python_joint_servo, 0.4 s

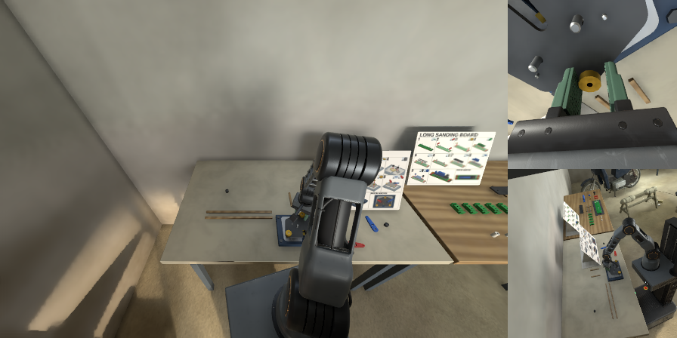R joints 29 30 124 0 27 -165, 384 -177 928, 0 0 -100, 69 72 0, 32. Torso joints 582. Base. Camera 20 145 1615, 71 -19 -68, -26 -97 0
arm.servo_j([0.500, 0.516, 2.157, -0.005, 0.471, -2.873])
arm.gripper.move(0.032)
torso.move(0.582)
base.move(0.000, 0.000, 0.000)

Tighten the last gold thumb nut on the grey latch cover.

arm.servo_j([0.498, 0.517, 2.156, -0.007, 0.471, -2.871])
arm.gripper.move(0.000)
base.move(0.000, 0.000, -0.001)
